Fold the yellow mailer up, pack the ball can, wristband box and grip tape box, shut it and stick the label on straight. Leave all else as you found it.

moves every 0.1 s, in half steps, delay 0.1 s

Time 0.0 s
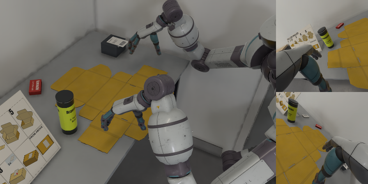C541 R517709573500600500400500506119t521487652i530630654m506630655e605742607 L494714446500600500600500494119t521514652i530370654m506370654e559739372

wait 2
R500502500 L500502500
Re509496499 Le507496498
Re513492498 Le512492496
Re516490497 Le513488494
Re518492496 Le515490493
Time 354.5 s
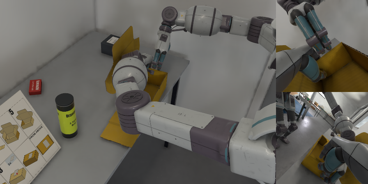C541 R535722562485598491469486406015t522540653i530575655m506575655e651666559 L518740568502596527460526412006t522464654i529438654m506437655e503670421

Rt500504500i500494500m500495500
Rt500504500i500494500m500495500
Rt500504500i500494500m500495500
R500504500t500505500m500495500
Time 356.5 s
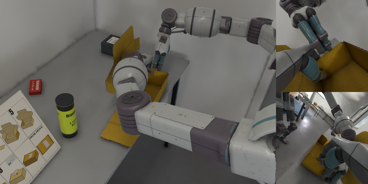C541 R534724561485598490469485406000t521555652i531564655m507560653e651667558 L519740568502596528460526412007t521464654i529437654m506437655e503671421

R503526503
R503530503
R503532503
R503534503
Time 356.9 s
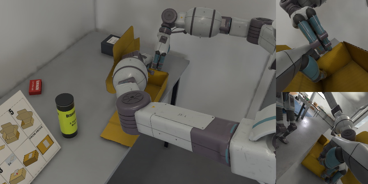C541 R534724561485598489469485406000t521555652i531564655m507560653e651667558 L519740568502596528460526412007t521464654i529437654m506437655e503671421

hold
R503534503
hold
hold
R503536503
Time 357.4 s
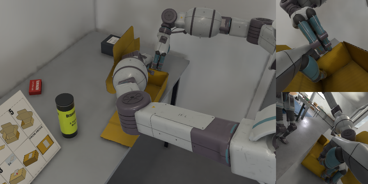C541 R534724561485598489469485406000t521555652i531564655m507560653e650667558 L519740568502596528460526412007t521464654i529437654m506437655e503671421

hold
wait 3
L501502504t502493498i500506498m500503498
L500502506t502485495i500511495m500506496
Lt503475492i499517492m500509495
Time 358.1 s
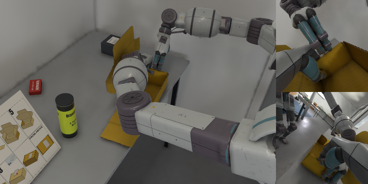C541 R534724561485598489469485406000t521555652i531564655m507560653e650667558 L519740568502596528460526412006t521464653i529437654m506437655e503671421

Lt503474491i499517491
Lt504472491i501519492m501510496
Li502519492
hold
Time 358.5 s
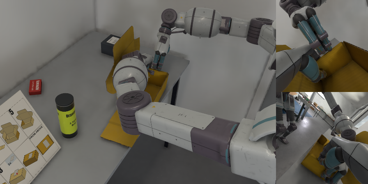C541 R534724561485598489469485406000t521555652i531564655m507560653e650667558 L519741568502596527460526412004t521463653i529439654m505438654e503671422

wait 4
Lt501485496i499509496m501504498
Lt499500500i500501500m500501500
Lt500501500i500499500m500499500
hold
Lt501500499i500499499m500499499
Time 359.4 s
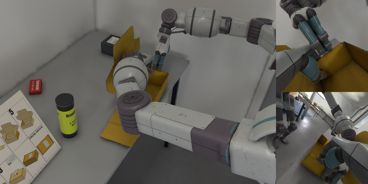C541 R534724561485598489469485406000t521555652i531564655m507560653e650667558 L519740568502596528460526412007t521466654i531438655m506438655e503671422

Lt501500500m500499500
L499504504t501504500i500495500m500495500
Lt500506500i500484501m500488500
Lt500508500i499481501m500485500
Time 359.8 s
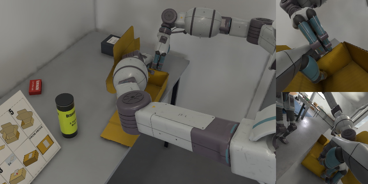C541 R534724561485598489469485406000t521555652i531564655m507560653e650667558 L519740568502596528460526412011t522467653i531436654m506436655e503671422

Lt499504500m500485500
Lt500501500i499494500
Lt500498500
Lt500497500
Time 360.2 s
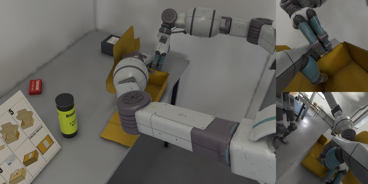C541 R534724561485598489469485406000t521555652i531564655m507560653e650667558 L519740568502596528460526412035t521473653i530418655m506418655e503671422

Lt500497500
Lt500497500
Lt500497500
Lt500497500
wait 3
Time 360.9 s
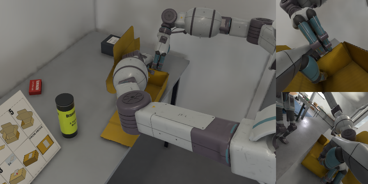C541 R534724561485598489469485406000t521555652i531564655m507560653e650667558 L519740568502596528460526412029t522467653i530418655m506417655e503671422

hold
L498506506
L497510508
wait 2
R503534503 Lt499499500
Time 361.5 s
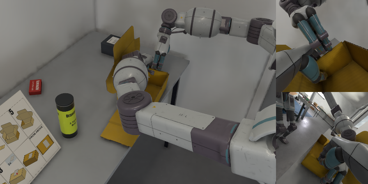C541 R535724561485598489469485406000t521555652i531564654m507560653e650667558 L519741568502596528460526412030t522467653i530418655m506417655e504671422

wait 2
R503524503 L496504501
R504516501 L495504496
R504506501
R502496501
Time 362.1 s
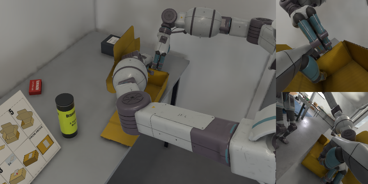C541 R535724561485598489469485406000t521555652i531564655m507561653e651667558 L518741568502596528460526412029t521467653i530418655m506417655e503671421

R502486501
R503480499
R503486499 L501502498
hold
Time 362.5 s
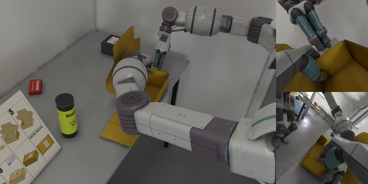C541 R535721561485598490469486406000t521555652i531564655m507561653e652666559 L518741568502596528460526412029t521467653i530418655m506417655e503671421

hold
Lt501500500m500501499
hold
hold
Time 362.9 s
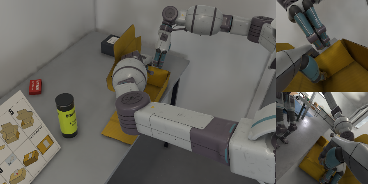C541 R535721561485598490469486406000t521555652i531564655m507561653e652665559 L518741568502596527460526412029t521467653i530417655m506417654e503671421

L501502498
R500504500 L501500496
L501500496m501501500
hold
hold
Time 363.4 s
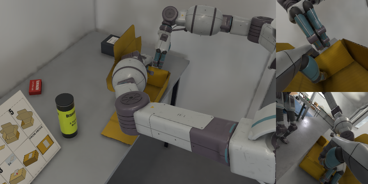C541 R535721561485598490469486406000t521555652i531564655m507561653e652666559 L518741567502596527460526412030t522467653i530417655m506417654e502671420

R500500500500502500500
R506494496497514503500t505527486i497480490m500495496 Lt500499500i500504500m499500500
R511488493495526507500t502506496i498497497m499507500 L502500501i500505500
R516484491493532508500t501485501i499513501m499519503 L504498501t500498500i500501500
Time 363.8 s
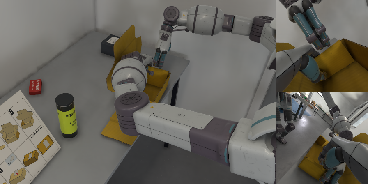C541 R535720561483598490463484408000t521555651i533564654m506561652e654665559 L518741567502596527460526412029t522467653i530418655m506417655e502671420

R517486489493534508500t500477502i498519501m500515501 L504498501t500494499i500501499m500502500
R517490487493534508500t500480503i500515501m500515502 L502498501t500491498i500502499m500502499
R519496483493534508500i499508500 L501498503i500503499
R521500482493534508500 Li500505499m500503499
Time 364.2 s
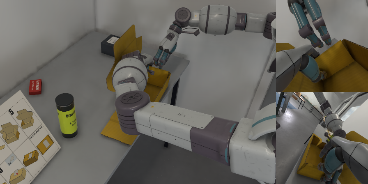C541 R539717559476597491442478421025t521535653i531581655m506580654e668659558 L519740568502596527460526412023t522462653i530420654m506418654e502671421

R523500483494534511500t500499500 L502500501
R525500484494534511500
R524502485493534508500
R523502485493534508500
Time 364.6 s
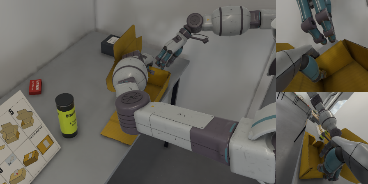C541 R543717555468595494426472439028t521534653i530582655m506582655e682649555 L519740568502596527460526412018t522460652i530422654m506421653e502670421

R521502482495532509500
R521500482494532511500
R519500482492534510500
R514504486493534508500
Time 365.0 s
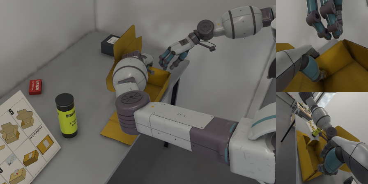C541 R547717552462592498416464460029t521533653i530582655m506583655e692638552 L519740568502596527460526412018t522460652i530422654m506421653e502671421

R508508490495532507500
R504508495495528507500
R501508496495524507500
R501506496498520506500
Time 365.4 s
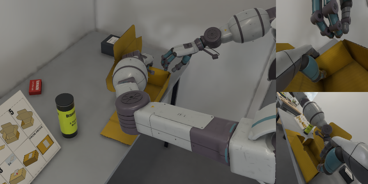C541 R549718551457590503411459482029t521533653i530582655m506583655e696631550 L519740568502596527460526412018t522460652i530423654m506421653e502671421

R503506492496522505500
R503508492495530507500e490476503
R501510492495534507500
R501510492495534509500
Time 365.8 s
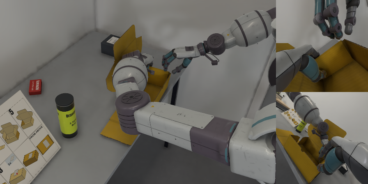C541 R549719550455589509411454500029t521533653i530582655m506583655e696627550 L519740568502596527460526412018t522460652i530423654m506421653e502670421

R502508494495532509500
R502508494495532509500
R503516492495532507500
R500526494496528505500
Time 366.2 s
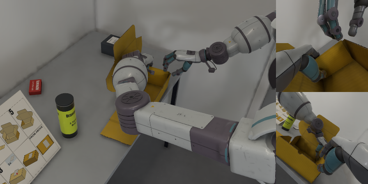C541 R549721549452586516417450524029t521533653i530582655m506583655e694628551 L519740568502596527460526412018t522460652i530423654m506421653e502670421

R499522497497518503500
R498510499 Li500502499
hold
hold
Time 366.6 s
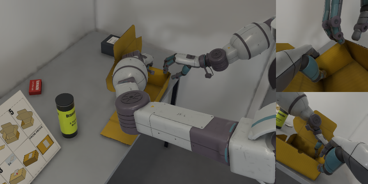C541 R549725549453586520421449534029t521533653i530582655m506583655e694635552 L519740568502596527460526412018t522460652i530423653m506421653e502670421

Li500502500
hold
R498500499 L500498500
R498498499 Lt501498500m500501500
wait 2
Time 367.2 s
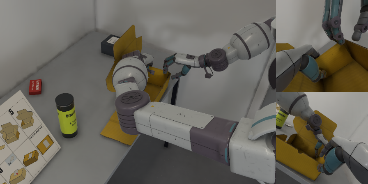C541 R549724548453586520421449534029t521533653i530582655m506583655e694636552 L519740568502596527460526412017t522460652i530423654m506421653e502670421

Lt500497499i500503499m500501500
hold
Lt500493499i500505499m500502500
Lt501493499i500505499
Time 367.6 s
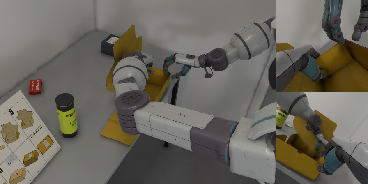C541 R549724548453586520421449534029t521533653i530582655m506583655e694635552 L519740568502596527460526412015t522459652i530424654m506422653e502670421

Li500505499m500502500
Lt500495499i500506499m500503500
hold
Lt500495499i500505499
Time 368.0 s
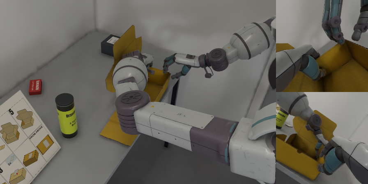C541 R549724548453586520421449534029t521533653i530582655m506583655e694635552 L519740568502596527460526412008t522454652i530428653m506425654e502670421

Lt500494498i500505498m500502499
hold
Li500505498m500502499
hold
Lt500494499
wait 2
R497500503
R493502508502502501500
R491502512
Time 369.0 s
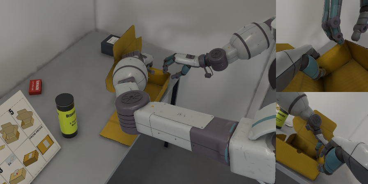C541 R549724549453586520421449534029t521533653i530582655m506583655e694636552 L519740568502596527460526412006t522454652i530428653m506427653e502670421

R491504514500502500500
R489502513500502500500
R488502510 Li499506499m500503500
R487502508
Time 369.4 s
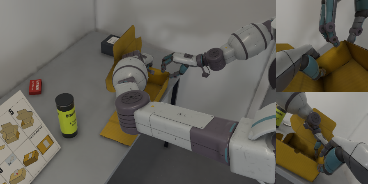C541 R546725551453586521422448535029t521533653i530582655m506583655e693639552 L519740568502596527461526412006t522454652i530428653m506427653e502670421

R487502506
R490502503 Lt501492498i500507498m501504499
hold
R499500502
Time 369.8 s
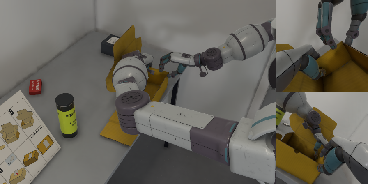C541 R544725552453586521422448535030t521532654i530582655m506583655e692642552 L519740568502596527460526412006t522455653i529429654m506428654e502670421

hold
hold
R500504500t500502500
R501510498t500502499
R501514498t500503499
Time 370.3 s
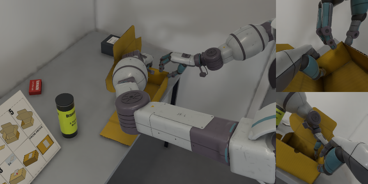C541 R544726552453586521422448535030t521532654i530582655m506583655e692642552 L519740568502596527460526412006t522454653i530429654m506428654e502670421

R500514500
R500512500
R500516500
R497518501t500501500
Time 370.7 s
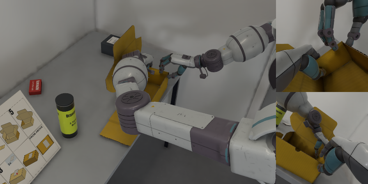C541 R545727552452585522422448534029t521534653i530582655m506584654e692644552 L519740568502596527460526412006t522454653i530429654m506428654e502670421

R497520501
R499520502
R499522502m500498501 Lm500504498
hold
